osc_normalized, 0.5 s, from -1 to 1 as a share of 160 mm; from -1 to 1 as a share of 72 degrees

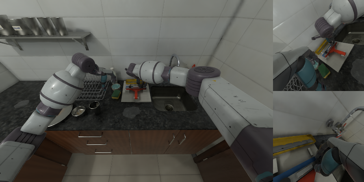R 888 -53 73, 0 0 -100, 59 -81 0, 21, tips 21 39 153, 34 79 154, 9 82 154. L 726 206 214, 0 0 -100, -91 41 0, 86, tips 21 -5 153, 30 -111 155, 6 -112 154. Base. Head 0 42. Camera 181 0 644, 74 0 -67, 0 -100 0

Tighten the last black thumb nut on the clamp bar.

[-0.004, -0.013, 0.001, -0.001, 0.000, 0.767, 0.57, 0.001, -0.011, -0.001, 0.001, 0.022, 0.001, 0.000, 0.010, -0.001, 0.000, 0.000, 0.000, 0.000, 0.000, 0.000, -0.45, 0.000, 0.000, 0.000, 0.000, 0.000, 0.000, 0.000, 0.000, 0.000, 0.000, 0.000, 0.000, 0.000, 0.000]
